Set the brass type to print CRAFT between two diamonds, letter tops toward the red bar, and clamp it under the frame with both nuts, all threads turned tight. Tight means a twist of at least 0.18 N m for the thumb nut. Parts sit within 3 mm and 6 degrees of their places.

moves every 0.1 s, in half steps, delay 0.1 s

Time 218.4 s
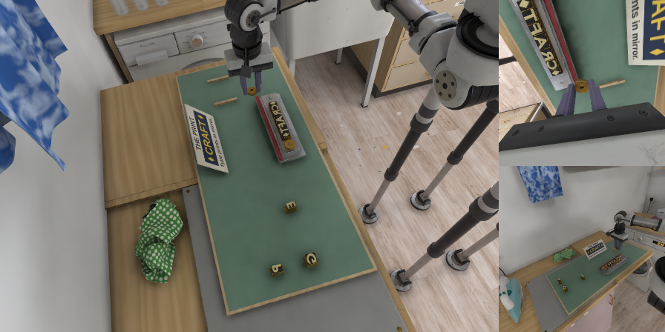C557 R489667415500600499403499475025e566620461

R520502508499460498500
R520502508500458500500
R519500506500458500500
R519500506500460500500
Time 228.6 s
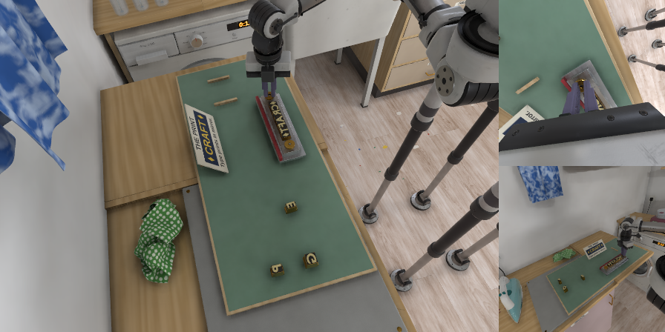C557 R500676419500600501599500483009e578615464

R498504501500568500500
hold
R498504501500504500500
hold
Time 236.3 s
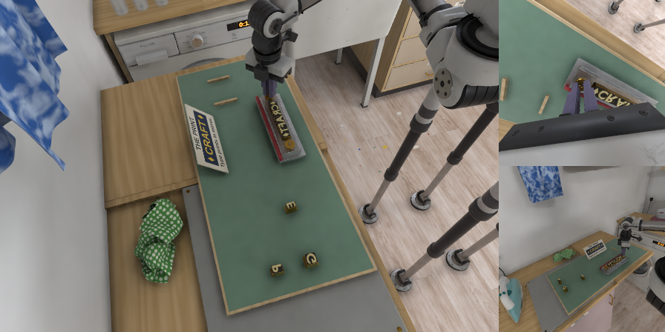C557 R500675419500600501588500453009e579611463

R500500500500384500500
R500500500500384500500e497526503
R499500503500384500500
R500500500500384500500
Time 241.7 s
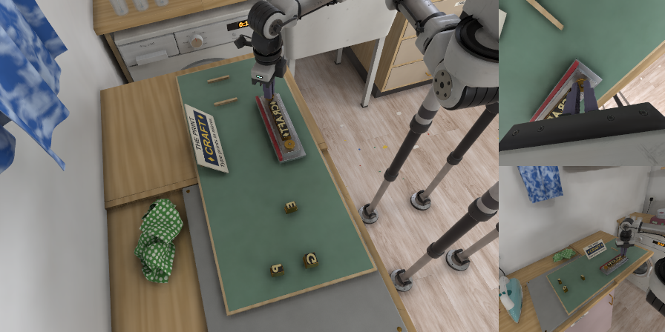C557 R500676419499600501548500588009e578622464

R500504500500616500500e503492501
R500504500500616500500
R500504500500618500500
R500504500500618500500
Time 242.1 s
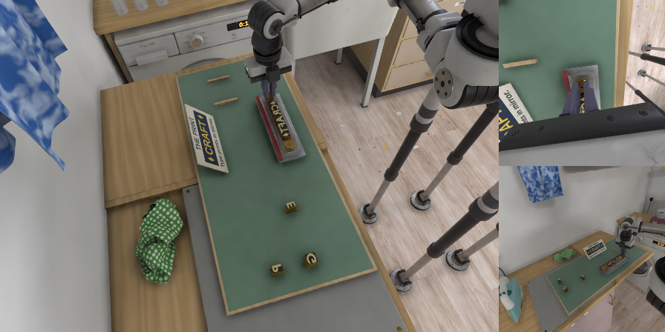C557 R500676419500600501597500524009e578620464

R500504500500616500500
R500504500500610500500
R498504501500572500500
hold
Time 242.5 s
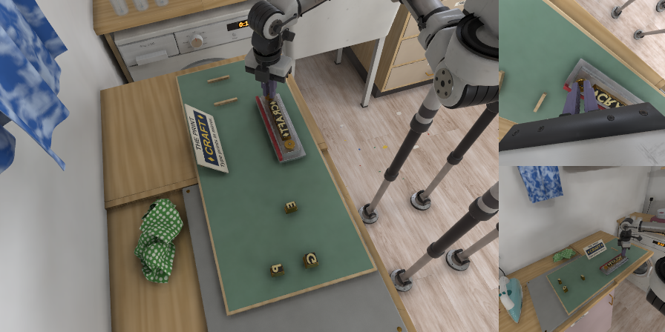C557 R500676419501600501584500446009e578615464

hold
R498504501500500500500
hold
R500498500
R500494500500492500500
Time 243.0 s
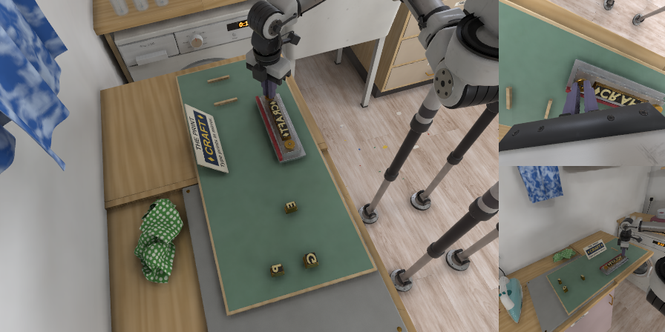C557 R500676419501600501577500436009e578615464

R500492500500454500500e501510502
R500496500500412500500
R497500499500388500500
R497502499500382500500
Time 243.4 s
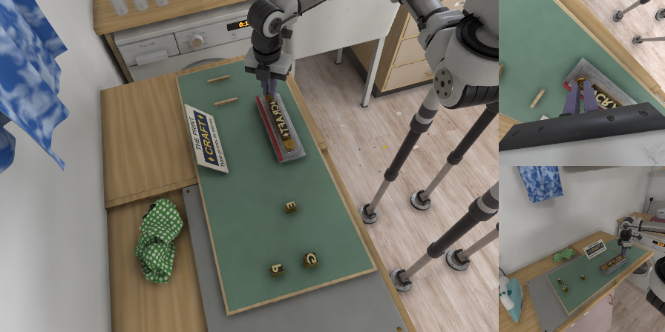C557 R500675419501600501596500472009e578616464

R500500500500382500500
R500500500500384500500e501522504
R500500500500384500500
R502502499500384500500
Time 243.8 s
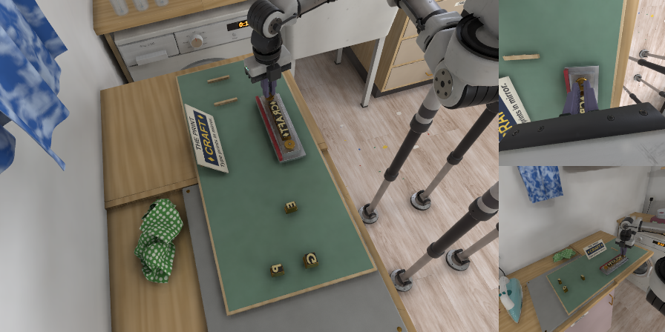C557 R500675419500600501586500552009e578620464

R502500499500382500500
R500500500500382500500
R500500500500382500500
R500500500500384500500
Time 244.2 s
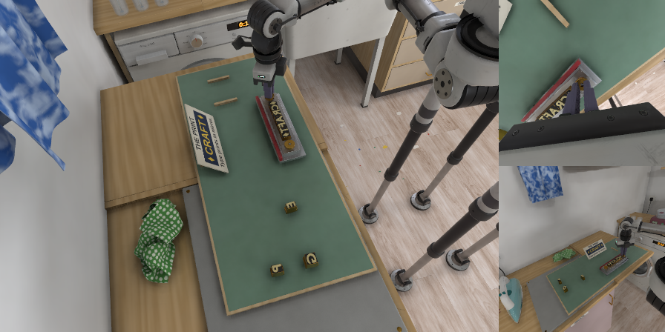C557 R500675419499600501519500598009e577623465

R500500500500384500500e498518501
R499502498500384500500
R500502500500384500500
R500500500500382500500
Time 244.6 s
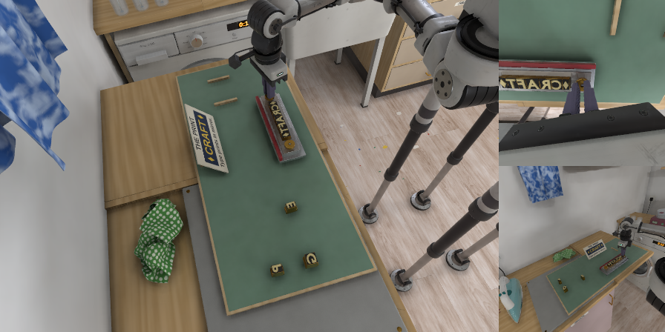C557 R500675418499600500441500581009e577626465

R500500500500382500500
R500500500500382500500
R500500500500384500500
R500500500500384500500e496514499
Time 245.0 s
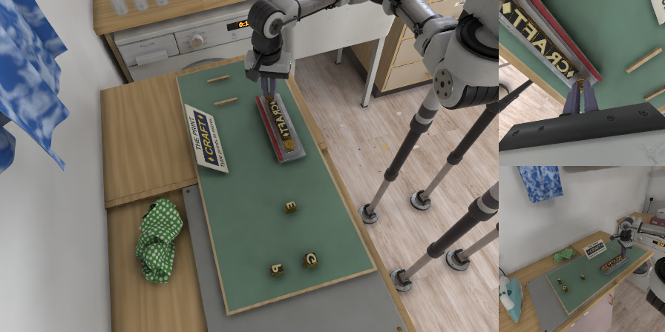C557 R500675418499600499401500510009e577627465

R500500500500384500500
R500500500500382500500
R500502500500382500500
R500500500500384500500
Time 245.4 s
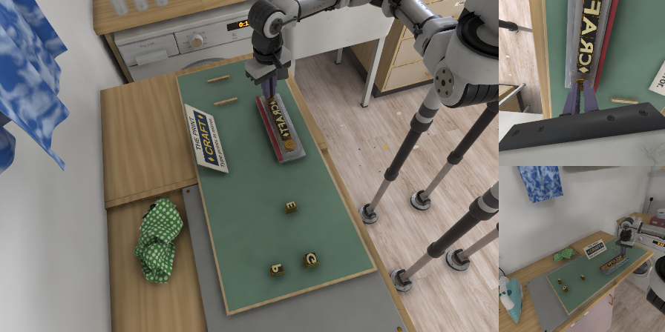C557 R500675418500600499425499434009e577629465

R498500501500384500500e496510499
R498498501502384499500
R500498500502382499500
R500498500500390500500
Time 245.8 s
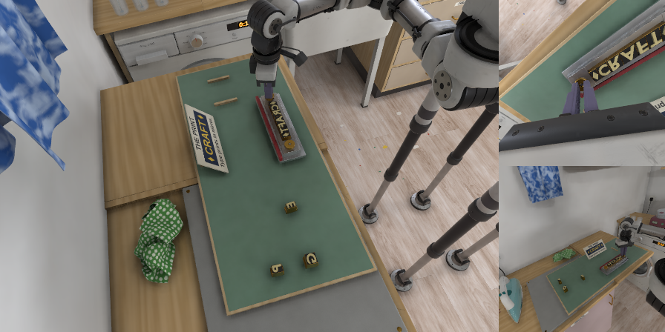C557 R500675418501600500498500400009e576631465

R503508501500430500500
R501512502500472500500
R500510500
hold
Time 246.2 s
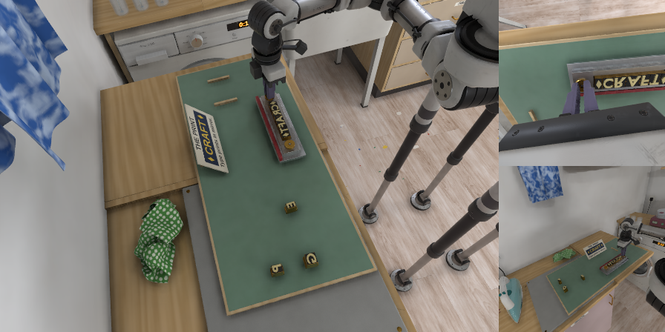C557 R500676419501600500540500408009e577632465

hold
R500506500500546500500
R500506500500594500500
R500506500500618500500
R500506500500620500500
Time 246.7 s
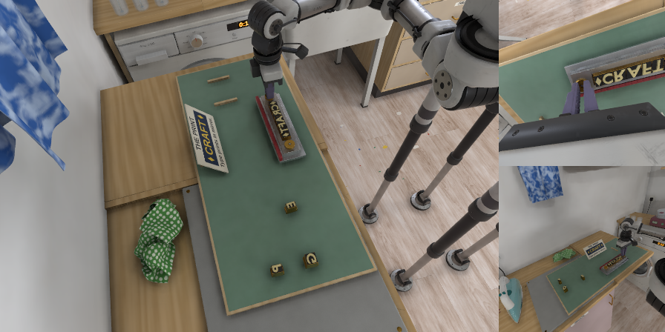C557 R500676418501600500511500401009e577631465

R500506500500620500500
R500504500500620500500
R500506500500620500500e498508501
R500506500500620500500
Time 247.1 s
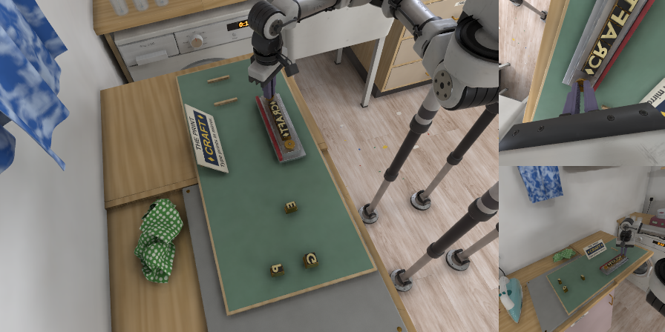C557 R500676418501600499433500425009e577629465

R500504500500620500500
R500504500500620500500
R498504501500620500500e501500502
R498504501500618500500
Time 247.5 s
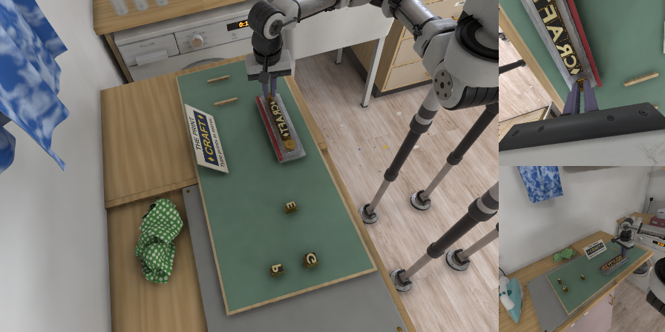C557 R500676418500600499400500499009e577629465

R500504500500618500500
R502504499500618500500
R500504500500620500500
R500504500500620500500
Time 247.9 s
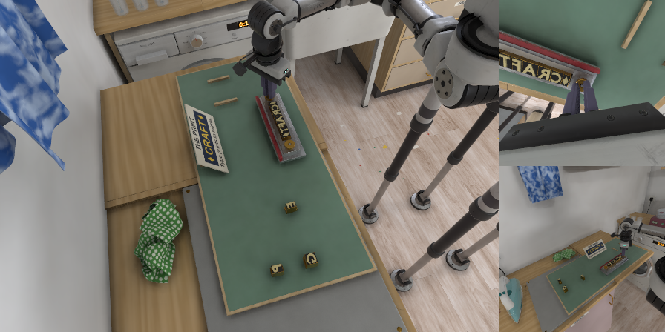C557 R500676418499600499432500573009e577628465

R500504500500618500500
R500504500500618500500e502494499
R500504500500618500500
R500504500500618500500
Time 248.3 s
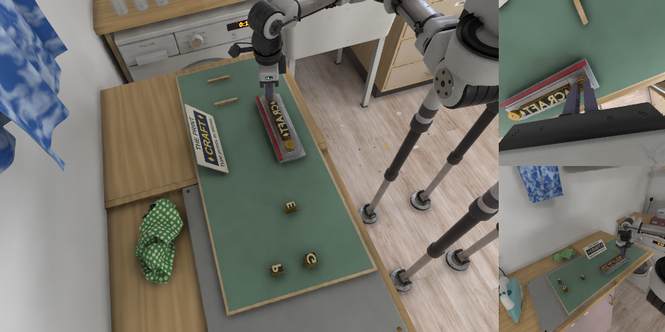C557 R500676419499600500509500600009e577626465

R500504500500618500500e500494500
R500504500500620500500
R500504500500618500500
R500504500500618500500
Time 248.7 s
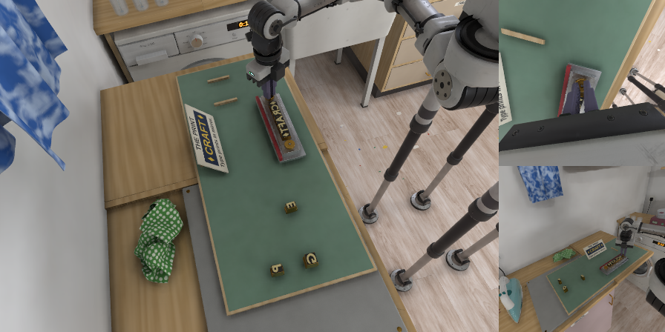C557 R500676419499600501580500560009e577624465

R500504500500618500500
R500504500500618500500e503492501
R500504500500618500500
R500504500500610500500
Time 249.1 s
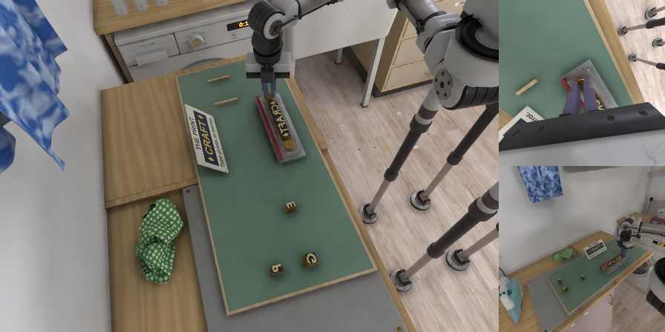C557 R500676419500600501598500481009e578621464

R500504500500572500500
hold
hold
hold
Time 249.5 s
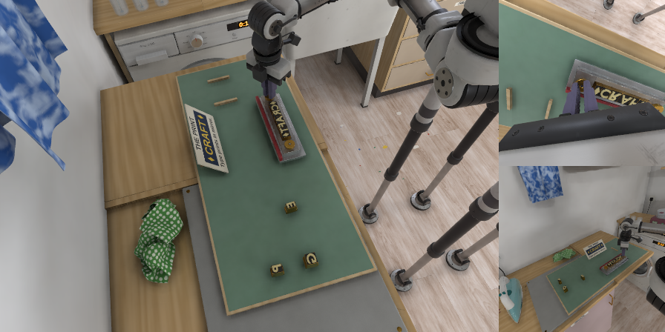C557 R500676419501600501575500434009e578620464

R500500500
R500494500500492500500
R500494500500454500500
R500496500500410500500
R500500500500386500500e498520501
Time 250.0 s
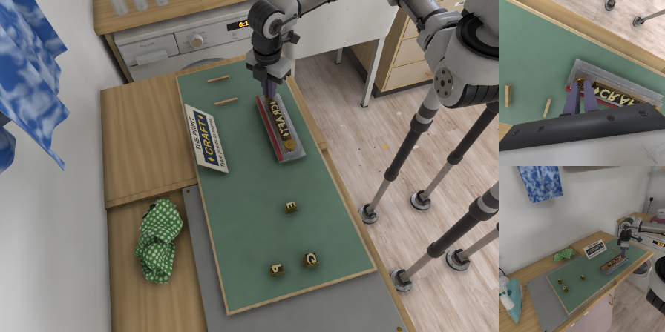C557 R500675419501600501583500444009e578619464

R500500500500384500500
R500500500500384500500
R498498501500382500500
R498500501500382500500
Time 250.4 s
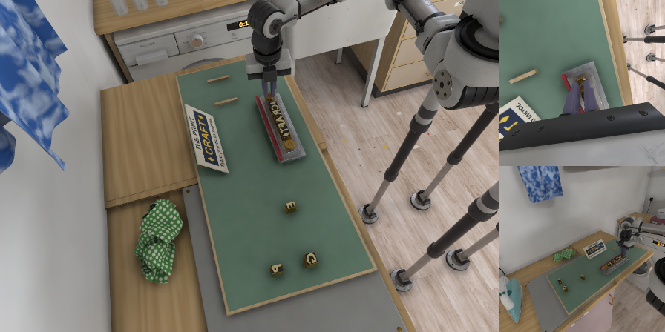C557 R500675419500600501598500521009e578623465

R500502500500382500500
R500500500500384500500
R500500500500384500500e498516501
R500500500500382500500
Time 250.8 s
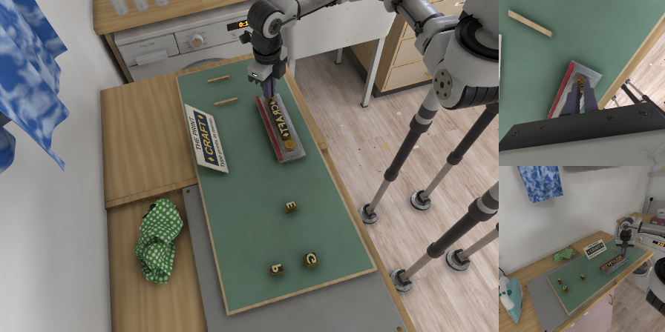C557 R500675419499600501550500587009e577625465

R500502500500382500500
R500500500500382500500
R498498501500384500500
R498498501500384500500
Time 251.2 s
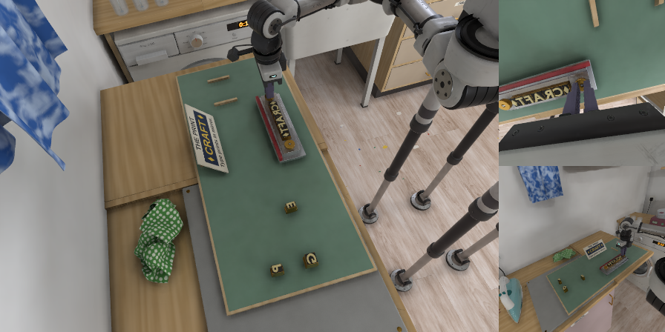C557 R500675419499600500469500595009e577627465

R500500500500382500500
R500500500500382500500e498516501
R500500500500382500500
R500500500500384500500
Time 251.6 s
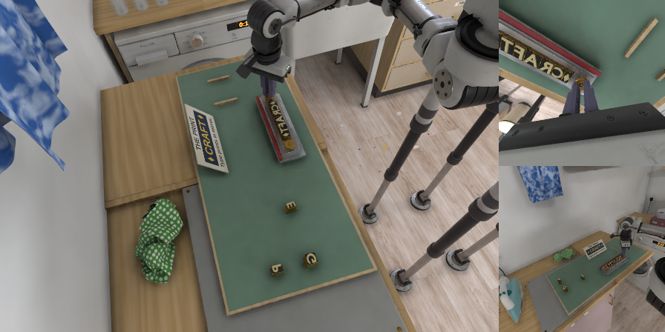C557 R500675418499600500409500541009e576629465

R502500499500384500500
R502498499500382500500e502486499
R500500500500382500500e504474501
R500500500500382500500
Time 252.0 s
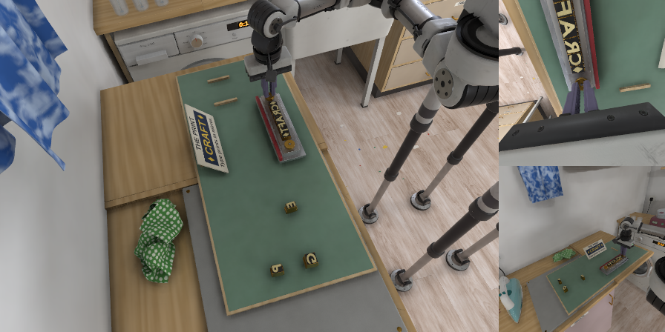C557 R500675418500600499408500460009e577629465

R500500500499384498500
R500498500500384500500
R500500500500382500500
R500500500500382500500
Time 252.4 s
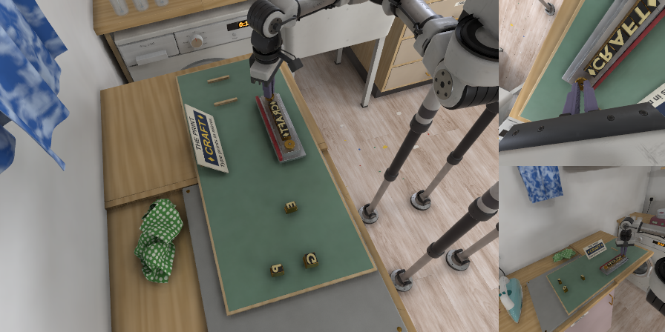C557 R500675418501600499467500406009e577627465

R500502500500390500500
R500508500500430500500
R502512499500472500500
hold
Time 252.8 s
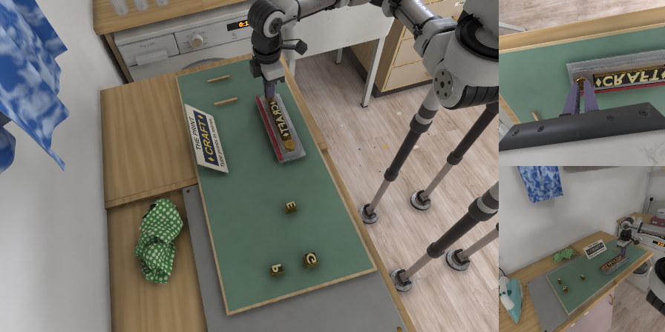C557 R500676419501600500537500407009e577629465

R500504500
hold
hold
R500504500500544500500
R500504500500588500500
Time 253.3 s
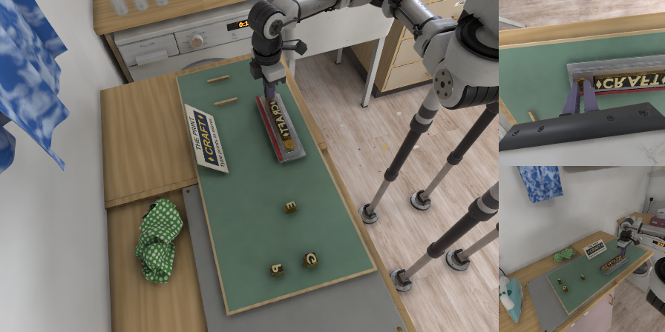C557 R500676418501600500538500407009e577629465

R500504500500610500500e500500500
R499504498500612500500
R499504498500612500500
R499504498500612500500
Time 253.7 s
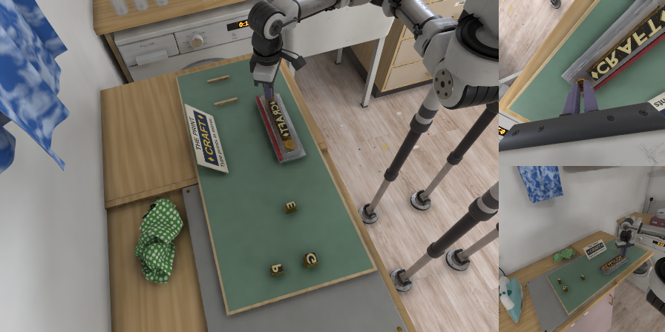C557 R500676418501600500464500407008e577629465

R497504499500612500500
R497504499500612500500
R498504501498612501500
R498506501498612501500e502500499
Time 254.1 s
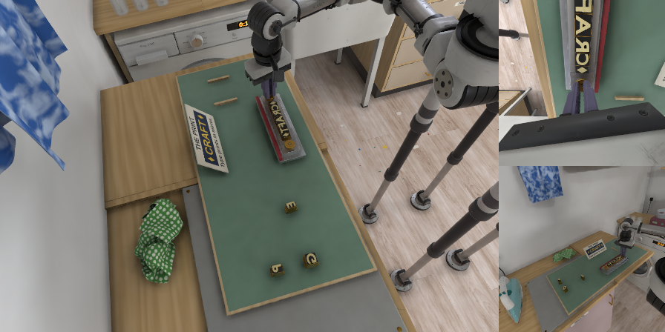C557 R500676418501600499409500459008e577626465

R498504501500614500500
R500504500500614500500
R500504500500612500500
R500504500500612500500e500494500
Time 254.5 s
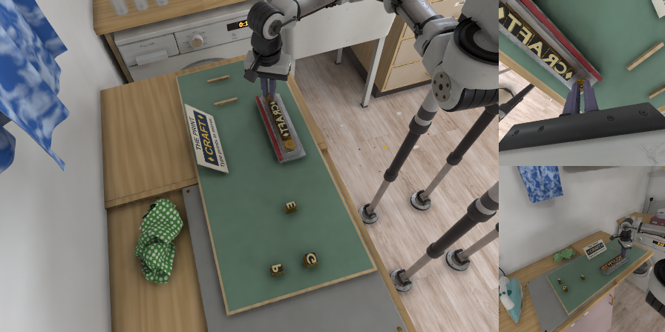C557 R500676418499600499407500536009e577625464

R500504500500612500500
R502504499500612500500
R502504499500612500500
R502504499500612500500e500494500
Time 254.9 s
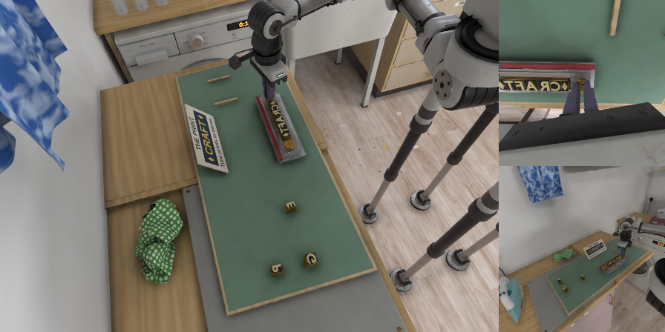C557 R500676418499600500459500591009e578623465

R502504499500610500500
R500504500500610500500
R500504500500610500500
R500504500500604500500
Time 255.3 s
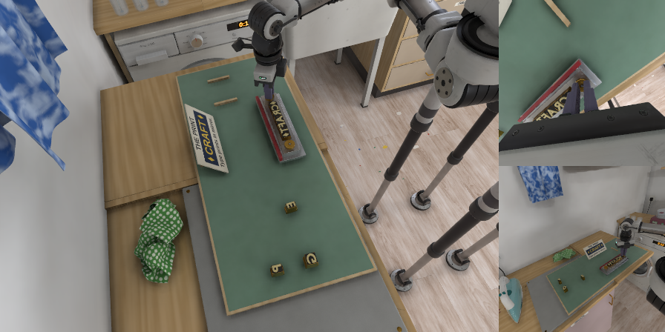C557 R500676419499600501535500593009e578621465

R500504500500568500500
R500504500500528500500
hold
hold
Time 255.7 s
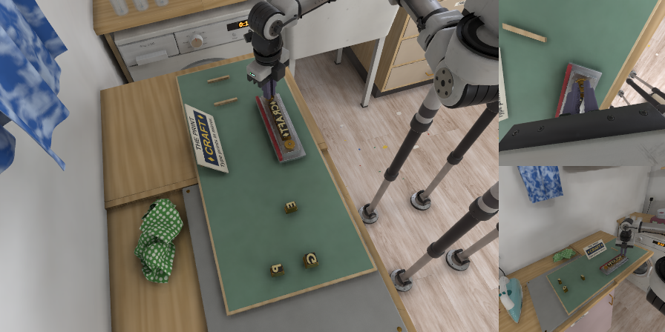C557 R500676419499600501569500572009e578619464

R500498500
R500494500500500500523
hold
R502496499
hold
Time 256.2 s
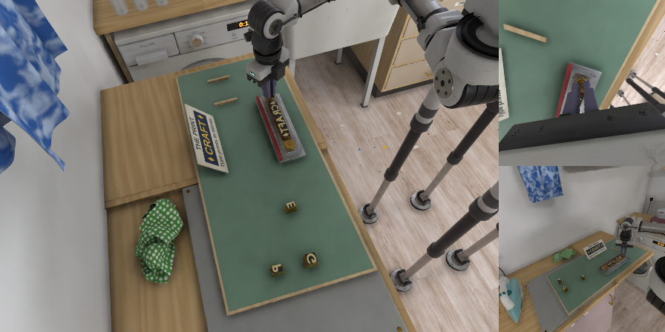C557 R500676419499600501569500572009e578618464

hold
hold
hold
R500504500
R498510501
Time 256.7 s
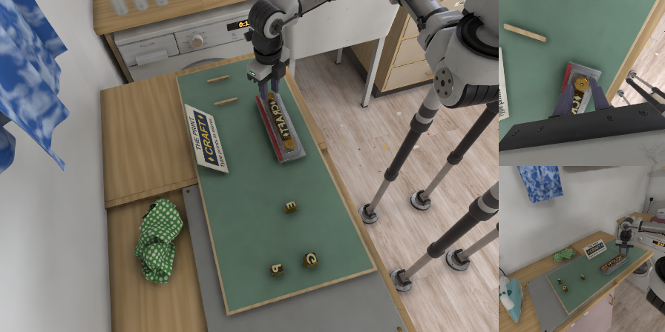C557 R500675419499600501569500572032e578618464

R498514501
R498512501
R500508500
hold
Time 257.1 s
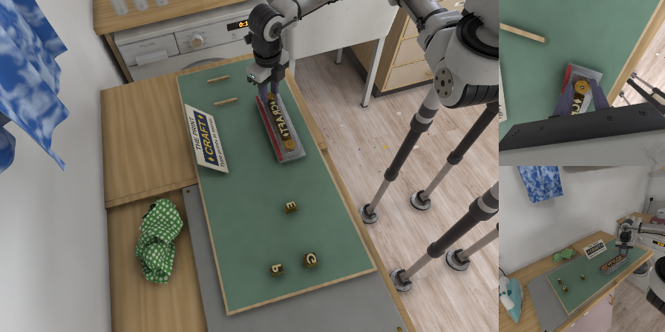C557 R500678419499600501569500572032e578619464

hold
hold
hold
R500502500500500500468
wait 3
